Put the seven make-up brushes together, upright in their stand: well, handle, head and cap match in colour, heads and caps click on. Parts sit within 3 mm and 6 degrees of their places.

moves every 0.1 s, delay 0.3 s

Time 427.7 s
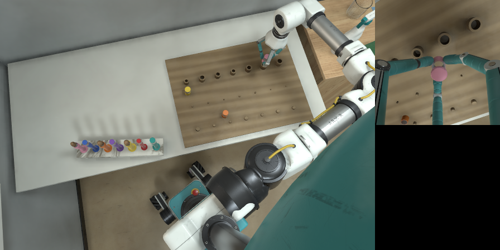C575 R578775393502600503572501430018t500487699i515509699m487508699e630684318

R440492474500497501500
R440491475500497501500
R440491474500497501500
R438491474499497500500
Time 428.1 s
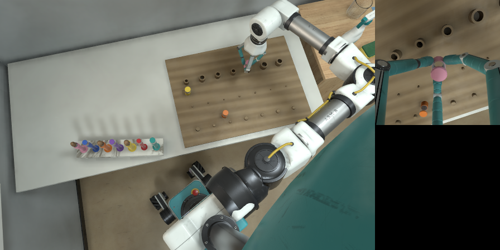C575 R557773385502600502574500432018t500487699i515509699m486508699e626686325

R438491474499497500500
R438490474e467505531
R438490474500498501500
R438489473500497501500
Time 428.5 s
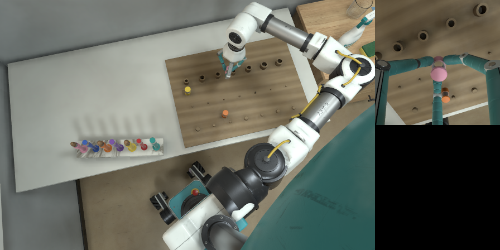C575 R536770377501600502576500435018t500487699i515509699m486508699e617689335

R439490472500497500500
R439491472500497500500
R438491473500497500500
R437492473
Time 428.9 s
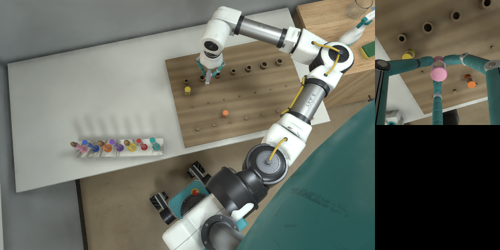C575 R514767369501600502578500437018t500487699i514509699m486508699e603690346

R437492473500498501500
R437492474500497501500e442501519
R438491474
R438490474500497500500
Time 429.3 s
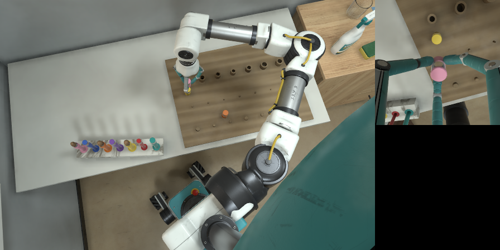C575 R493765361501600502580500440018t500487699i514509699m486508699e584692356

R438490474
R438491474501497501500
R439492474501497501500
R440492474501497501500
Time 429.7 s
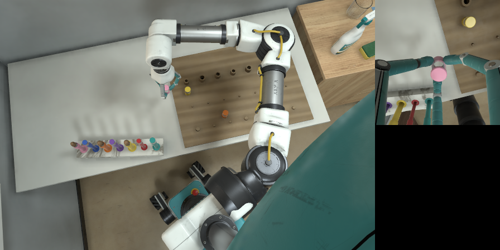C575 R471762353501600502582500442018t500487699i514509699m486508699e562692361

R441492474500497500500
R440490473
R440489472500497501500
R438489471e439492483
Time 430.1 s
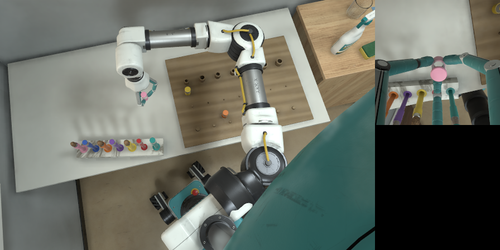C575 R450760345501600502584500445018t500487699i514509699m486508699e539691362

R438491472501497501500
R437491473
R438491474500497501500i491496497m513492495
R439491474500497501500t499509498i489495497m514491495
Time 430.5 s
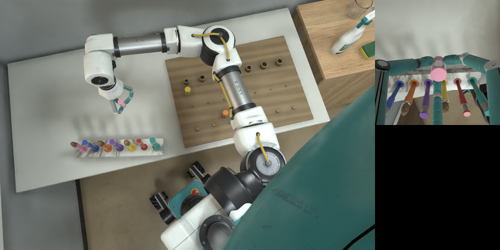C575 R429756336501600502585500448018t500487699i514509699m486508699e517689357

R441491472t499510497i488494496m515490494
R443492466501498501500i487494496m516490494
R447492461501498501500
R455493454m515491494
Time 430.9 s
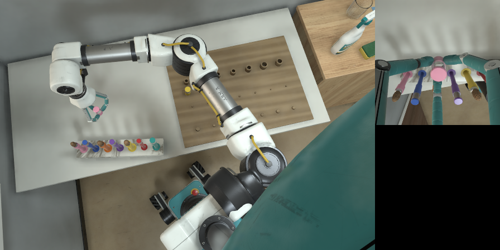C575 R407754328501600501587500451017t500487699i514509699m486507699e497687346

R464495450
R475500450
R483506455
R490512468
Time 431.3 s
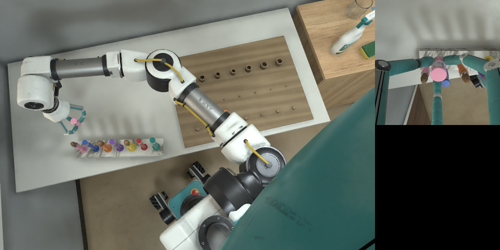C575 R390752314501600502588500452017t500487699i514509699m486508699e480684333

R495515480
R498512491
hold
hold
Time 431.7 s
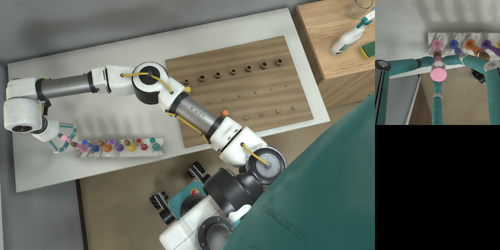C575 R385755302500600502588501452017t500487699i514509699m486508699e474686326

hold
hold
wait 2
R501500499
R502500499
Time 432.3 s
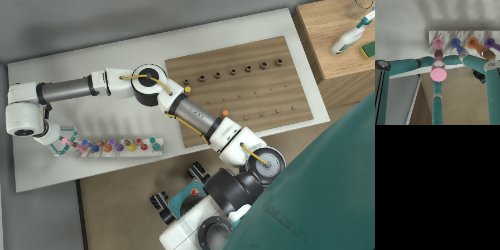C575 R385757301500600502588501452017t500487699i514509699m486508699e474687326

Rt499510497i489493496
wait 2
R500499499t499508497i490495496m514492495
Rt499507498i492496497m511493496
R500500499t499507498m512493496
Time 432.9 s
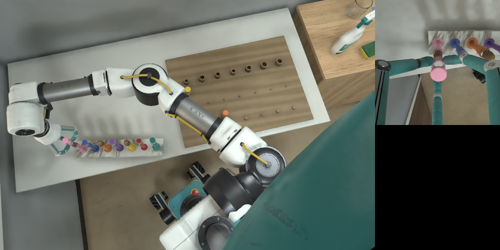C575 R385757302500600502588501452017t500487699i514509699m487508699e474687326

R499502499t499507498m513492496
R499505499t499507498
R499508500
R500510499
R500510499
R500510499
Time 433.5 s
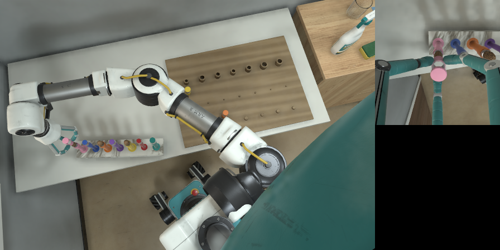C575 R385758302500600502588501452017t500487699i515509699m487508700e474688326

R500510499
R500510498
R500510498
R500509498
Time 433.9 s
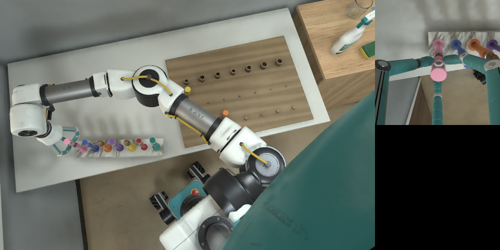C575 R385762302500600502588501452017t500487699i515509699m487508700e474690326

R500507498
R500504498
Rt499507498i492497498m513492495
hold
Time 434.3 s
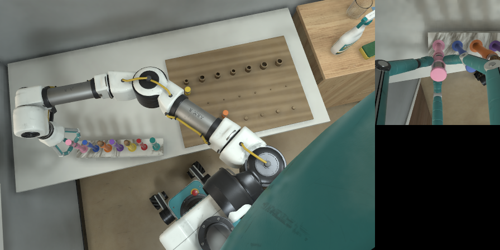C575 R385766302500600502588501452017t500487699i515509699m487508700e474692326

hold
R501500500t499508497i490496497m514491494
Rt499509497i488495496m515490494
R502501500t499509497
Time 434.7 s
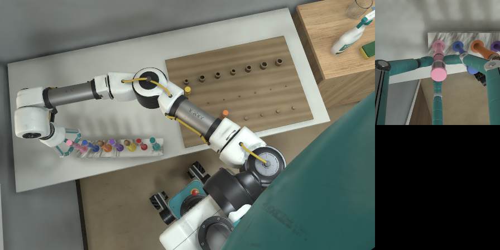C575 R385766302500600502588501452018t500487699i515509699m487508700e474692326

R501501499t499509497i487494496m516490493
R501502499t499510497
R500502499t499510497m517489493
R500503499t499510497
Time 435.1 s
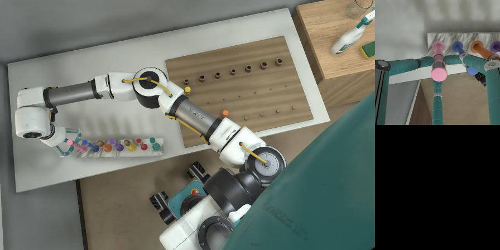C575 R385767302500600502588501452017t500487699i514509699m487508700e475692326

R500503498t499510497m516489493
R500503498
R500503499
R500503500
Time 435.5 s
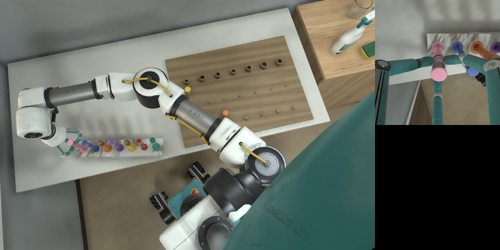C575 R385768302500600502588501452017t500487699i514509699m487508700e475693326

R501504499
R501504499
R501504499
R500504499t499511496i486494495m517490493
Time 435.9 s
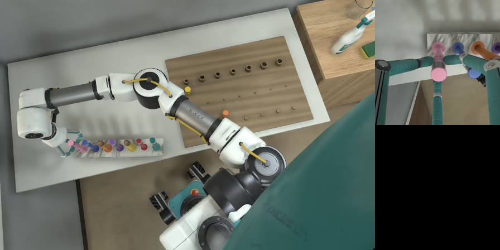C575 R385769302500600502588501452017t500487699i514509699m487507700e475694326

R500505499t499512496i484493494m518489492
R500506499t499513496m519489492
R500506499t499512496i484492494
R500506499t499512496
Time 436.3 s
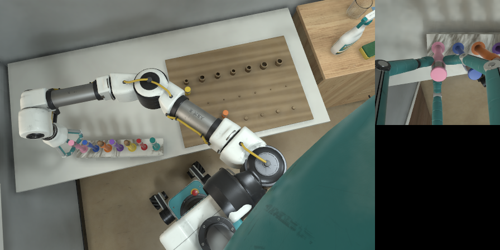C575 R385770302500600502588501452017t500487699i514509699m487507699e475694326

R500506499
hold
hold
hold
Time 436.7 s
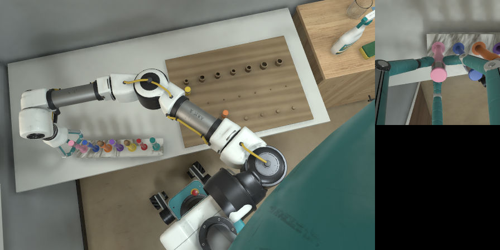C575 R385771302500600502588501452016t500488699i513508698m487507699e475694326

R500503500
R500501500
R500498500
R500496499t499512496i485493495
R500494499
R500492498t499510497i488494496m517490494
hold
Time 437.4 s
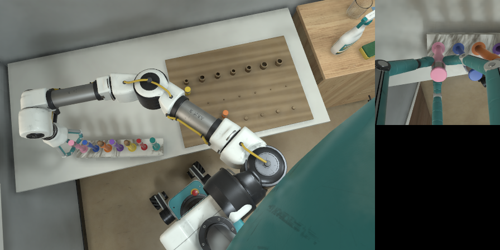C575 R385770302500600502588501452017t500488699i514509698m487508699e475694326

hold
Rt499510497m518489493
hold
hold
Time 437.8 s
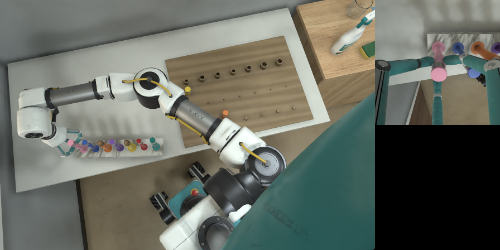C575 R385768302500600502588501452017t500487699i514509699m487508700e475693326

hold
R501500499
R501502499
R501503499
R500503499
R500502499
hold
R500500498
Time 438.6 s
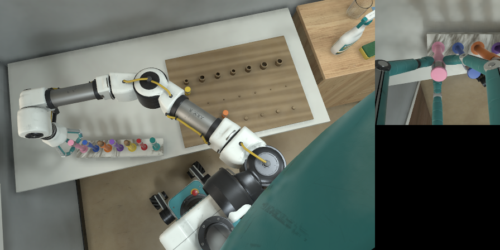C575 R385769302500600502588501452017t500487699i514509699m487508700e475693326

hold
hold
hold
Rt500505499i494497498m509495497
Rt500501500i500500501m500500501
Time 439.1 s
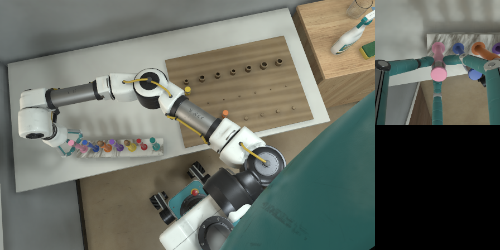C575 R385770302500600502588501452017t500487699i514509699m487508700e475694326

Rt500499500i501501500m499500500
Rt500498500i501501500m499501500
Ri502501499m499501499
Rt500497500m498501500
Rt500491500i507504500m493504500
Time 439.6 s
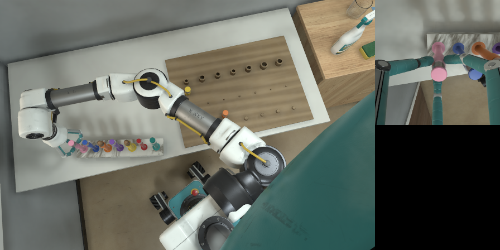C575 R385770302500600502588501452021t500485700i516510699m485509700e475694326

Rt500489500i508504501m492504500
Ri506503501
Rt500496500
hold
hold
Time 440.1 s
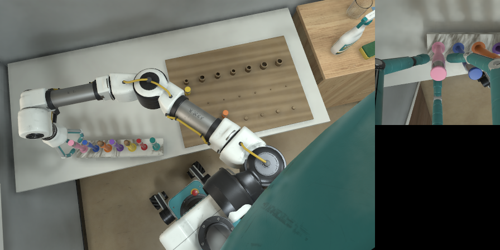C575 R385770302500600502588501452039t500475700i523514699m478513700e475694326

R501498499
R501496499
R501492499
R501489499
R501487499
R501486499
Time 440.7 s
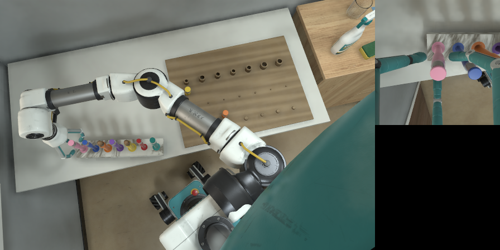C575 R385769302500600502588501452042t500473700i524514700m476513700e475693326

R500484499
R500483499
R499482499
R500482499
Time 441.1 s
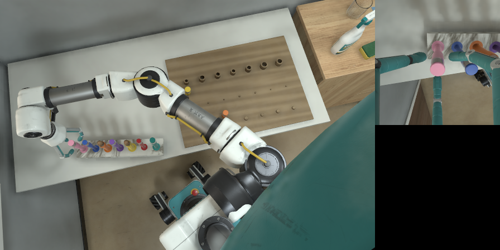C575 R385765302500600502588501452042t500473700i524514700m476513700e475691327

R500484499
hold
hold
hold
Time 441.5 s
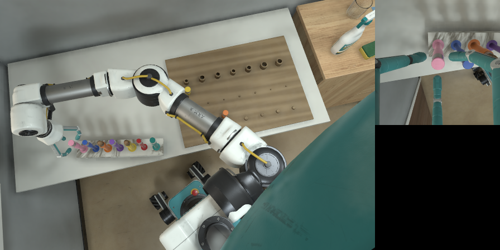C575 R385760302500600502588501452042t500473700i524514700m476513700e475688326

hold
R502493500
R505487503
R513483510
R523484519
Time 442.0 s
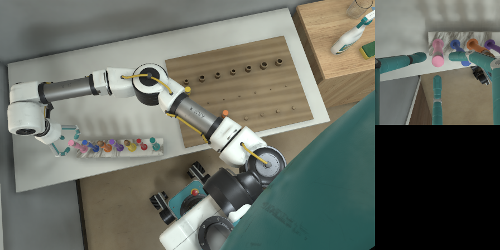C575 R385758302500600502588501452042t500473700i524514700m476513700e475687327

R533490529500501500500
R540496537500502500500t500498500i502501500m498501500
R545501540
R547502541500502499500
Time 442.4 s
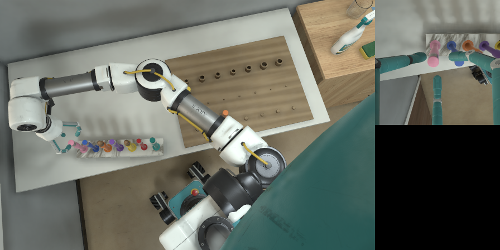C575 R390753306500600502588501452042t500473700i524514700m476513700e481685333

R548501539500502499500
R550500536500502499500
R553500533500502499500
R556500530500502499500
